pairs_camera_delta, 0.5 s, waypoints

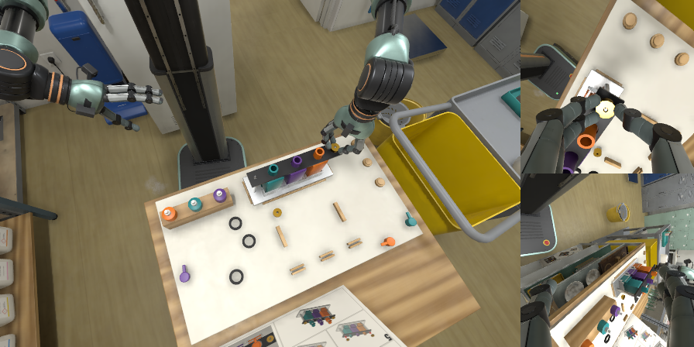R -291 -152 584, 71 12 70, 68 -37 -63, 126, tips 0 -75 146, 12 74 147, -12 74 147. L 207 -74 632, -5 38 92, 77 60 -20, 16, tips 0 17 145, 12 -16 147, -12 -17 146. Base. Camera 692, 5 -38 -92

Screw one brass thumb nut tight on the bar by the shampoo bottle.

R: position x=+0 y=+1 z=+0 rotation rx=-0.5 ry=+0.3 rz=-0.1 thumb thumb_x=+0 thumb_y=+0 thumb_z=+0 index index_x=+0 index_y=+0 index_z=+0 middle middle_x=+0 middle_y=+0 middle_z=+0 | L: position x=-2 y=+1 z=+0 rotation rx=-2.6 ry=+20.0 rz=+48.7 grip=-15 thumb thumb_x=+0 thumb_y=-10 thumb_z=-4 index index_x=+0 index_y=+9 index_z=-3 middle middle_x=+0 middle_y=+7 middle_z=-2 | base forward=+0 left=-1 turn_left=+0.0
